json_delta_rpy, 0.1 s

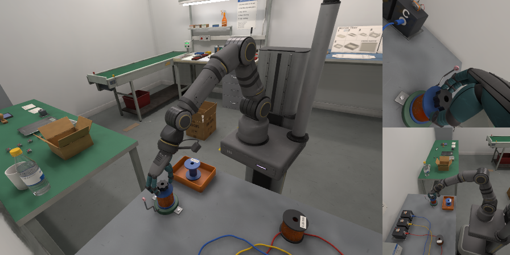R 551 -30 89, -2 -1 -100, 100 -1 -2, 41, tips 12 12 105, 20 66 105, 5 66 105. Base. Camera 758 351 539, -58 -64 -51, -70 71 -8

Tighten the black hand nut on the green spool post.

{"arm": {"position": {"x": 0.0, "y": 0.1, "z": 0.5}, "rotation": {"roll": 0.0, "pitch": -0.1, "yaw": 10.8}}}
